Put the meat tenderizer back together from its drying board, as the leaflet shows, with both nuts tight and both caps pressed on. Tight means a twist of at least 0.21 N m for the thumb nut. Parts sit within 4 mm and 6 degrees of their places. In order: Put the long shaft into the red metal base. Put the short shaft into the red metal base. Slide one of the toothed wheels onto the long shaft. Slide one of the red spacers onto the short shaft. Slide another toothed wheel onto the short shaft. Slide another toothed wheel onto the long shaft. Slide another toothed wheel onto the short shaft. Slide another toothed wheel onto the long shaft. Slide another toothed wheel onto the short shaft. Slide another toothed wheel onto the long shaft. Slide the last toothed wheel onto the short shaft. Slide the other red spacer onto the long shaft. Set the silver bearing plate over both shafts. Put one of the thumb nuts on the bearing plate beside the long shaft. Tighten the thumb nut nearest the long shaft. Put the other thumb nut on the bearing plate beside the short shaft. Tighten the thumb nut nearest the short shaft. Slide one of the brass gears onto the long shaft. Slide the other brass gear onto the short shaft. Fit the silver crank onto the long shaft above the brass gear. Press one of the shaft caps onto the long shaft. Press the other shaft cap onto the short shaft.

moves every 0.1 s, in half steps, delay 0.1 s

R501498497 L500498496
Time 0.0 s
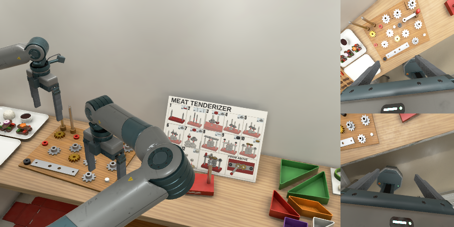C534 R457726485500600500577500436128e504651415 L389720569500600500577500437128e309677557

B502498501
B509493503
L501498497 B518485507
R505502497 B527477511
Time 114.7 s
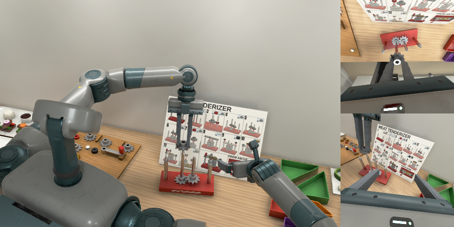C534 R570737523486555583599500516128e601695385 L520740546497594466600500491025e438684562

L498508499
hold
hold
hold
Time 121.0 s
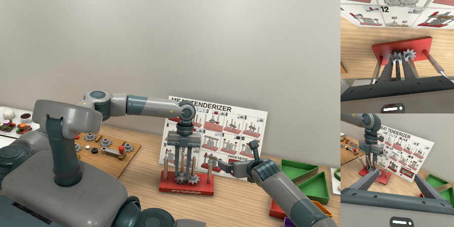C534 R570737523486555583599500516128e601695385 L520778546497594466600500491031e438707563

L498472499
L497460497
L498440499
L498424501
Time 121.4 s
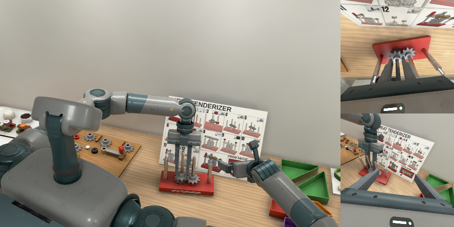C534 R570737523486555583599500516128e601694385 L520775546497594466600500491031e438704563

L499408502
L498396501
L500388500
L498388499
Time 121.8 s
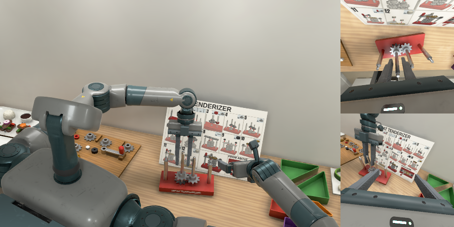C534 R570737523486555583599500516128e601694385 L521762546497594466600500491031e438697563

L490396501
L481406505
L461420510
L444432517
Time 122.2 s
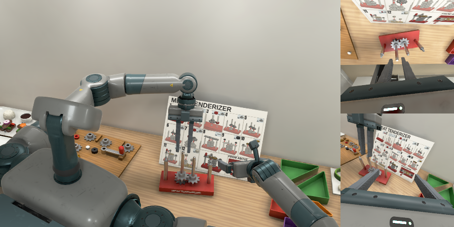C534 R570737523486555583599500516128e601694385 L520746547497594467600500491031e437688563

L426450526
L410468534500498500500e420482527
L395484542
L385496549
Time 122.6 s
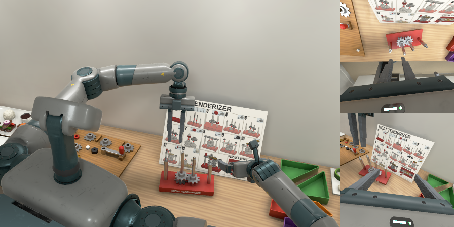C534 R570737523486555583599500516128e601694385 L510737550497594467600500491031e428683566

L382506552498498501500
L380512553
L380518553498498501500
L378520553500498500500
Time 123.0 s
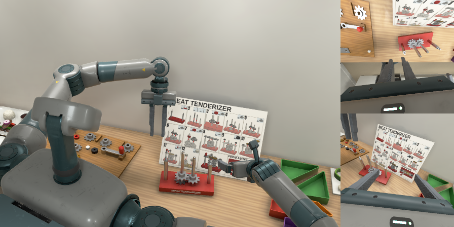C534 R570737523486555583599500516128e601694385 L493737558498594466600499492031e411684571

L378526553e393516510
L380530553500498500500
L382536552
L383540550501498502500
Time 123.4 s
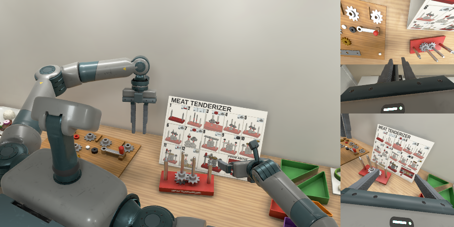C534 R570737523486555583599500516128e601694385 L474741567499594466600499493031e393687573

L385542549501498502500
L387542549
L389542548500498500500
L391544548500498500500e417520485
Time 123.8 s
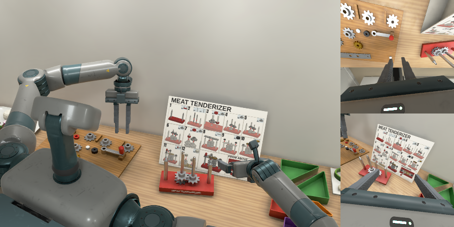C534 R570737523486555583599500516128e601694385 L457748575499594466600499494031e377691572

L387544549
L384542548
L382540546500498500500
L383542544
